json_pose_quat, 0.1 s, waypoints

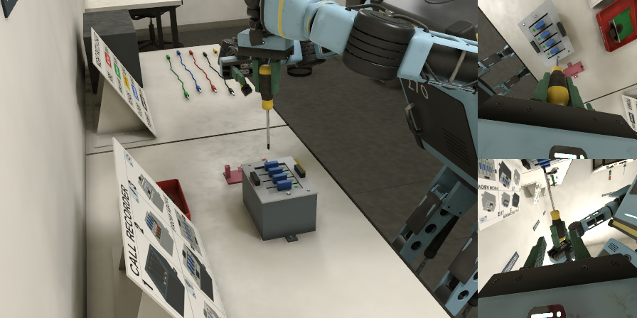R 477 -184 276, -1 100 0, -100 -1 0, 46. L 478 -65 295, -1 2 -100, 73 -68 -2, 29. Base. Camera 794 965 702, -20 -85 -48, -97 25 -4
{"right": {"position": [0.477, -0.184, 0.276], "rotation": [0.499, -0.501, 0.497, 0.503], "gripper": 0.046}, "left": {"position": [0.478, -0.065, 0.295], "rotation": [0.010, -0.917, -0.399, 0.002], "gripper": 0.029}, "base": [0.000, 0.000, 0.000]}

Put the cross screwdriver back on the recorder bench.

{"right": {"position": [0.478, -0.164, 0.276], "rotation": [0.498, -0.500, 0.501, 0.501]}, "left": {"position": [0.476, -0.063, 0.301], "rotation": [0.013, -0.952, -0.305, -0.002], "gripper": 0.000}, "base": [-0.001, 0.000, 0.000]}
